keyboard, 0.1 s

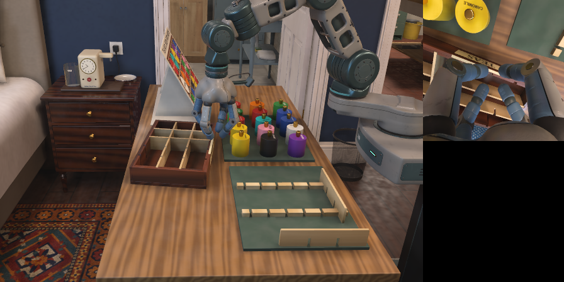R 20 474 1067, 0 100 1, -45 1 -89, 30, tips 0 -24 157, 24 0 157, 0 24 157, -25 0 157. Base. Camera 585, 1 43 90, 100 -2 0

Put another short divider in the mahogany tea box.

> d16 s10 q4
